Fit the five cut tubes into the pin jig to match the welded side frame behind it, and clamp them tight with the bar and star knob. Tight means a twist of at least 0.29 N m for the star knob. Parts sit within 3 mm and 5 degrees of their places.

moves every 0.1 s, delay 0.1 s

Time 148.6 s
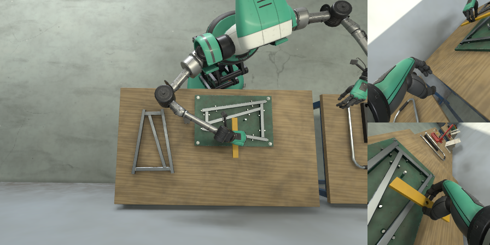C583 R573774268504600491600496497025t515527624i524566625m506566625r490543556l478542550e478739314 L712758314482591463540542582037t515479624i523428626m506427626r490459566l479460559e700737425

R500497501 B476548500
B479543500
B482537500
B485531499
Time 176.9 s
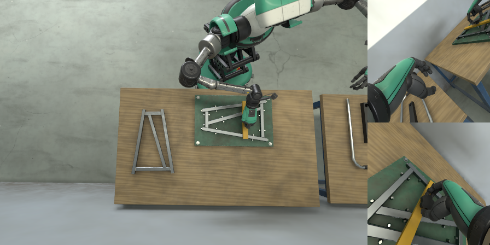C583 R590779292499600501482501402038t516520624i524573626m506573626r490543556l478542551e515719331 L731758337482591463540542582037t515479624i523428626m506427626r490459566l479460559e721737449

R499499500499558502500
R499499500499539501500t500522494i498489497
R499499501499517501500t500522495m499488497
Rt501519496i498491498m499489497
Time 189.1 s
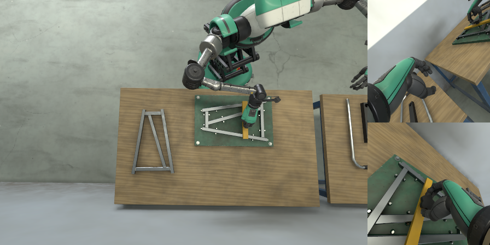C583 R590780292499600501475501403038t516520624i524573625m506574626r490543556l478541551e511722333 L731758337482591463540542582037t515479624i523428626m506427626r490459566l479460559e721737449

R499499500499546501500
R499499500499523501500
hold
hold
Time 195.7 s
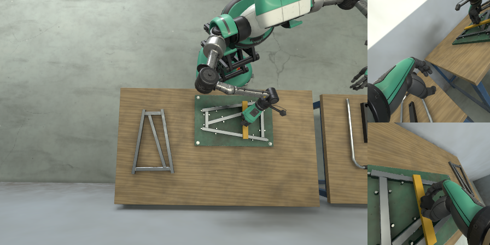C583 R590780291498600501433500426038t516520624i524573625m507574625r490543556l478542551e526718327 L731757337482591463540542581037t515479624i523428626m506427626r490459566l479460559e721737449

hold
R499499500500499500500t500513498i499494499m500494499
R499499500500497500500t500499500i501500500m501500500
R499499501500492500500t500499500i500501500m500501500
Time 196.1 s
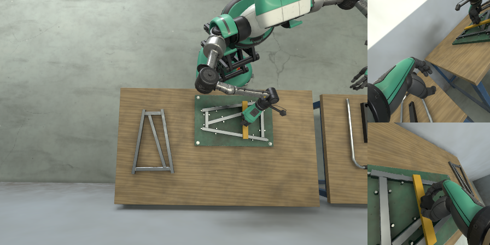C583 R590780291498600501433499426038t516520624i524573625m506574625r490543556l478542551e526718327 L731758337482591463540542582037t515479624i523428626m506427626r490459566l479460559e721737449

R499499501500485500500t500499500i500502500m500502500
R499500501500473500500t499499500i500502500m500502500e477500509
R499500500501458499500t499498500i500502500m500503500
R498500501501446499500t499492500i500508500m500508500r500500503l500499503
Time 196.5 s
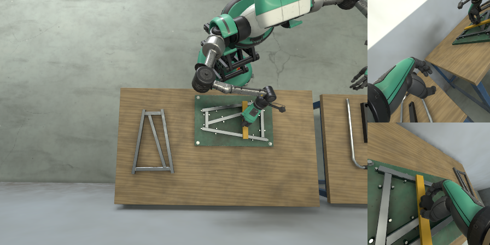C583 R590780291498600501449500414044t517517625i524575625m507576626r490543556l478542551e522719328 L731758337482591463540542581037t515479624i523428626m506427626r490459566l479460559e721737449

R498500501501442499500m500506500r500499503
R498500501500442499500t499495500i499505500r500498507l501498506e454522527
R499500500501443499500r500499504l500499504
R500499500501444498500l500500503
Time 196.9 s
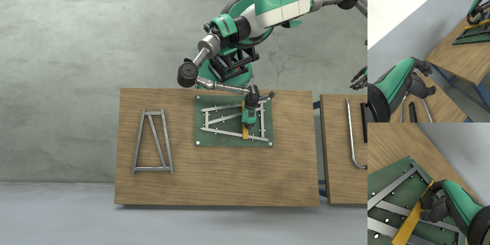C583 R589780292497600501532502405058t515510625i524583625m507583626r490541561l478540555e500727339 L731757337482591463540542581037t515479624i523428626m506427626r490459566l479460559e721737449

R500499499500446498500r500500502l500500502
R499499498500448498500e493507505
R499499498500449498500r500500502
R500499498501450498500r500500502l501500501
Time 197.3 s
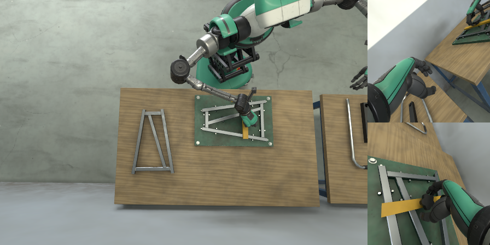C583 R589780292497600501588503452058t515510625i523583625m507583626r490541563l478540558e496731342 L731757337482591463540542581037t515479624i523428626m506427626r490459566l479460559e721736449

R500501499501447499500r500500502e519499482
R501500499501444500500
R501499499501442499500r500499501l500499501
R502498499502442499500e545497471
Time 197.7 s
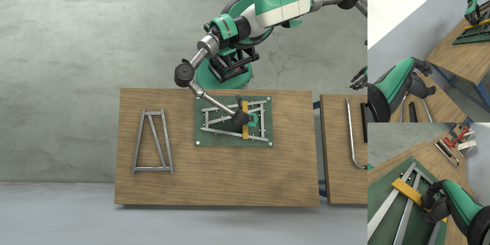C583 R589781292497600500599503515058t515510625i523583625m507583626r490541565l479540559e503731336 L731758337482591463540542582037t515479624i523428626m506427626r490459566l479460559e721737449

R501498500502441500500
R501498501501441500500
R501500501501441501500e553499480
R502500500501443501500
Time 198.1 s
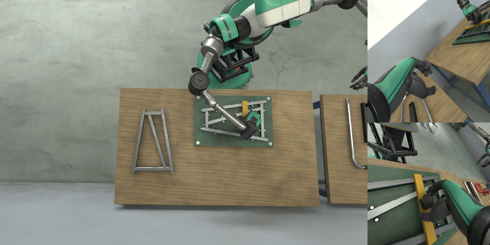C583 R589780291499600500548500587058t515510625i523583625m507583626r490540566l478539560e526730324 L731758337482591463540542582037t515479624i523428626m506427626r490459566l479460559e721737449

R502499500501460501500
R501499501501481501500
hold
hold
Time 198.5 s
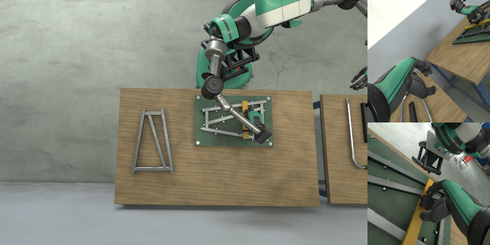C583 R590780291499600501505499600058t515510625i523583625m507583626r490540566l478539560e535730322 L731758337482591463540542582037t515479624i523428626m506427626r490459566l479460559e721737449

hold
Rt500504500i500496500m500495500
Rt500510500i500490500m500489500
Rt500512500i500488500m500488500
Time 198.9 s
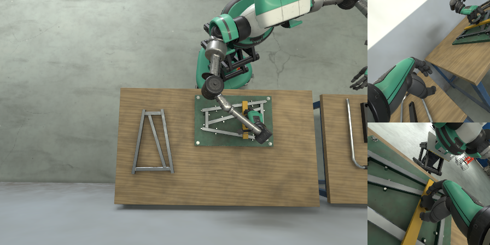C583 R589780291498600501504499600056t515511625i523582625m507582626r490540566l478539560e535730322 L731758337482591463540542581037t515479624i523428626m506427626r490459566l479460559e721737449

Rt500510500i500495500m500494500
Rt500499500i500501500m500500499
Rt501512497i499493498m499492497r500500499l501500499
Rt502528491i499484496m499484494r500500497l501500498
Rt504542484i498477494m499476491l501500497
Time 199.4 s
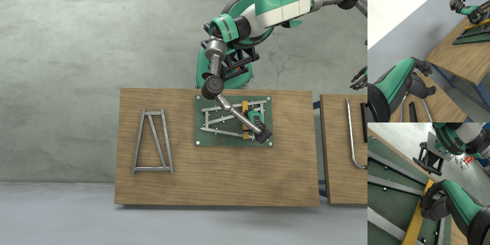C583 R589780291498600501504499600040t515520624i524575625m506575626r490540565l479539559e535730322 L731758337482591463540542581037t515479624i523428626m506427626r490459566l479460559e721737449

R499499500500508500500t504541484r500500497
R499499500499529500500i497477494m499477491r500500497l501500497e477499505
R499500499499548500500t503535488i497481495m500479493r500500497
R499500499499556500500t503533489m500481494r500500497l500501498e452499516
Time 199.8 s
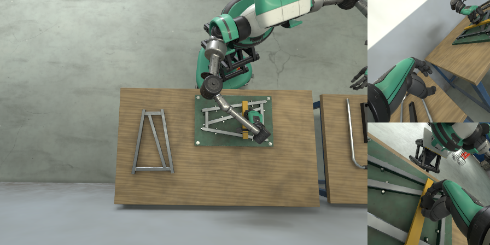C583 R589780291498600500528500596037t515521624i524573625m506574625r490540562l479539556e527730324 L731758337482591463540542581037t515479624i523428626m506427626r490459566l479460559e721737449

R499500499499558500500t502529491i498484496m500482495r500500497l500500498
R499500499499558500500t502525493i498486497m499484495l500500498
R498500499499558499500t502522494i499487497m499486496r500501498l500501498e452500528
R498501499498558499500t501520495i498488498r500501498
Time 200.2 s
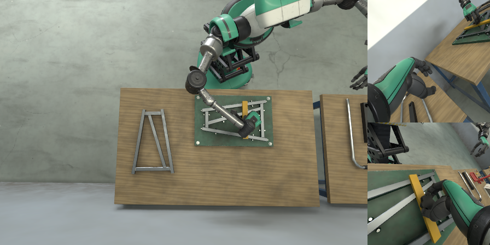C583 R589780292497600501588502547038t515521624i524574625m506574625r490540559l479539553e508731332 L731757337482591462540542581037t515479624i523428626m506427626r490459566l479460559e721737449

R498501499498557500500l500501499
R498500499498554500500m500486496r500501499l500501499
R499500499499552500500t501522494i498486497m500485496
R499500500499551500500t501525493i498485497m500484495r499501499l500501499
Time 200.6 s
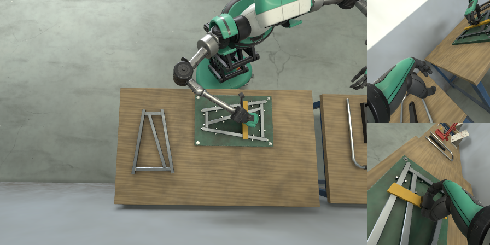C583 R590780292498600501596503473039t516520624i524574625m506574625r490541557l478541552e497731341 L731758337482591462540542581037t515479624i523428626m506427626r490459566l479460559e721737449

R499500500499550500500t501528492i498484496m500483495r499501499e498492505
R499500500499551501500r499502499
R499500500499553502500
R499500500499556502500
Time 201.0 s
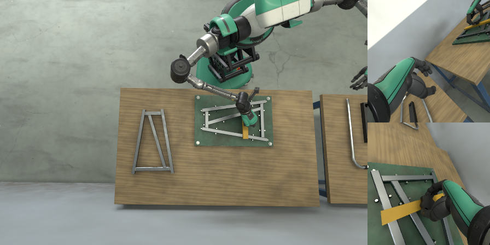C583 R590780292499600501555502417038t516520624i524573625m507574626r490542556l478542551e499727340 L731758337482591463540542581037t515479624i523428626m506427626r490459566l479460559e721737449

R499500500499557501500e539478476
R499500500499558501500t501527492i498486497m499485495
R499499500499558501500e553479476
R499499500499558501500t500526493
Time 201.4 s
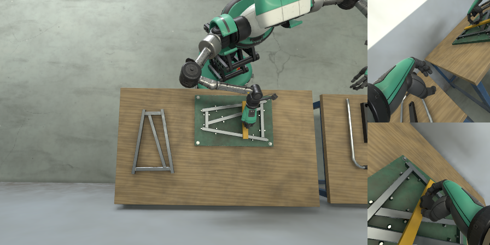C583 R590780292499600501480500402038t516520624i524573625m507573626r490543556l478542551e515719331 L731758337482591463540542582037t515479624i523428626m506427626r490459566l479460559e721737449

R500499499499557501500e553491482
R500499500499544501500
R499499500500522501500t502525494i498488498m499486496
hold
